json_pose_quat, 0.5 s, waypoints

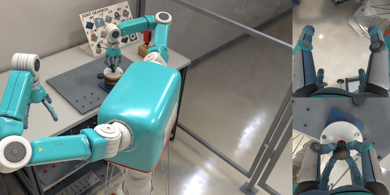R 316 -381 1015, 0 1 -100, -71 -70 0, 29, tips 0 -21 123, 22 0 122, 0 22 122, -21 0 123. L 321 270 1201, 0 0 -100, 0 -100 0, 126, tips 0 73 123, 73 0 123, 0 -73 123, -73 0 123. Base. Camera -266 888 1947, 21 -74 -64, -94 -33 6
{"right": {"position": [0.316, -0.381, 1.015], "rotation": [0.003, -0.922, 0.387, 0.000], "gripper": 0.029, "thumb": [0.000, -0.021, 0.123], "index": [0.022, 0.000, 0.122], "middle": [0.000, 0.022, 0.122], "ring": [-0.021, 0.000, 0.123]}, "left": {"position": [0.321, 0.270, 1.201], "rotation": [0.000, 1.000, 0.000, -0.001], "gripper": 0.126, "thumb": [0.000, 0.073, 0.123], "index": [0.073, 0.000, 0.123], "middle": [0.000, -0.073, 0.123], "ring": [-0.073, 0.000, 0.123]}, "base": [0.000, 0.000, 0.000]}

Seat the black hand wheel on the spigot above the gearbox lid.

{"right": {"position": [0.317, -0.382, 1.010], "rotation": [0.003, -0.922, 0.387, 0.001], "gripper": 0.015, "thumb": [0.000, -0.011, 0.119], "index": [0.007, 0.000, 0.116], "middle": [0.000, 0.007, 0.116], "ring": [-0.006, 0.000, 0.116]}, "left": {"position": [0.322, 0.270, 1.201]}}
